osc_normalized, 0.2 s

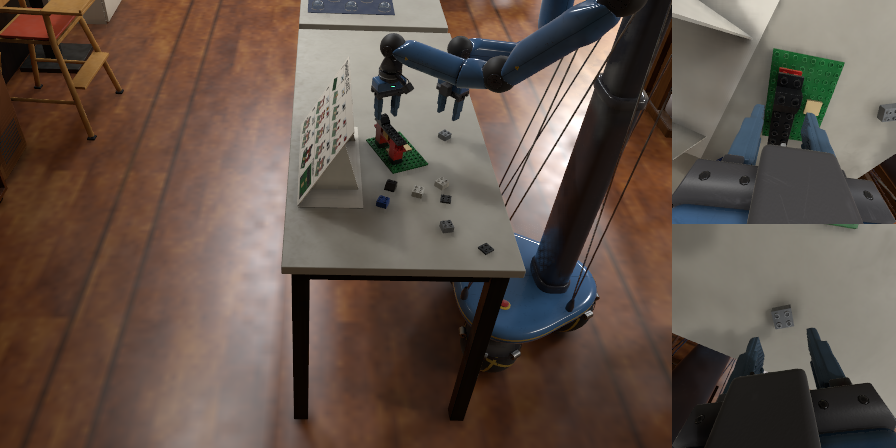R 343 -135 100, 0 0 -100, 65 -76 0, 52. L 556 -63 137, 0 0 -100, -92 -38 0, 46. Base. Camera 777 1620 1203, -4 -74 -67, -100 2 4

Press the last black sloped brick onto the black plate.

[0.000, 0.000, 0.000, 0.000, 0.000, 0.000, -0.11, -0.028, 0.183, 0.094, -0.002, -0.004, -0.106, -0.06, 0.000, 0.000, 0.000]
